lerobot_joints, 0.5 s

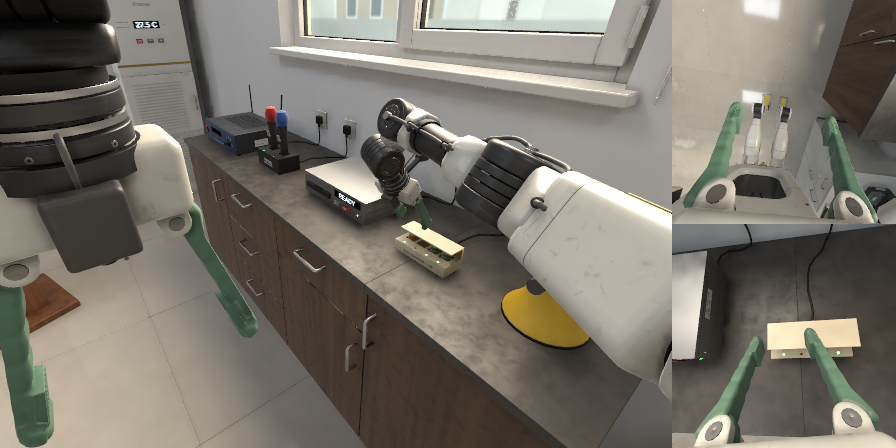R joints 116 36 -60 28 -80 -59 -26, 728 -694 116, 6 -59 -81, -99 -11 0, 64. L joints 167 -3 -91 93 -83 43 -172, 431 -47 352, 0 0 -100, 0 -100 0, 124. Torso joints 356. Camera 217 -54 569, 69 -52 -51, -60 -80 0
{"right_j1.pos": 115.9, "right_j2.pos": 36.0, "right_j3.pos": -60.3, "right_j4.pos": 27.8, "right_j5.pos": -79.8, "right_j6.pos": -59.3, "right_j7.pos": -26.2, "right_grip.pos": 52, "left_j1.pos": 166.9, "left_j2.pos": -3.2, "left_j3.pos": -91.0, "left_j4.pos": 92.7, "left_j5.pos": -83.5, "left_j6.pos": 43.3, "left_j7.pos": -171.9, "left_grip.pos": 100, "t1.pos": 355.5}

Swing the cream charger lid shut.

{"right_j1.pos": 115.3, "right_j2.pos": 35.3, "right_j3.pos": -52.1, "right_j4.pos": 29.2, "right_j5.pos": -83.3, "right_j6.pos": -66.6, "right_j7.pos": -25.8, "right_grip.pos": 52, "left_j1.pos": 167.5, "left_j2.pos": -3.3, "left_j3.pos": -90.9, "left_j4.pos": 92.2, "left_j5.pos": -83.8, "left_j6.pos": 43.7, "left_j7.pos": -172.3, "left_grip.pos": 100, "t1.pos": 351.7}
